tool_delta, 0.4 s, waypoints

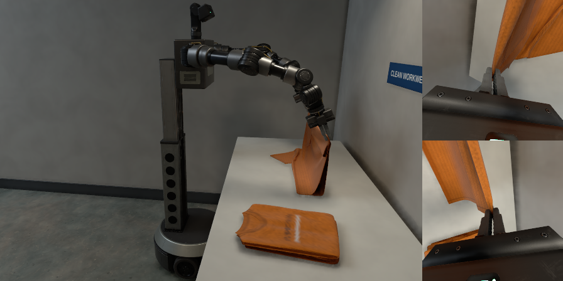R 517 396 1316, 42 90 -6, 89 -43 -13, 5. L 619 397 1935, 43 90 -6, -89 43 13, 6. Base. Camera 684, 0 30 96, 100 1 0

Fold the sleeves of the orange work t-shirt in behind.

R500506516499499500495 L500494515500500500501
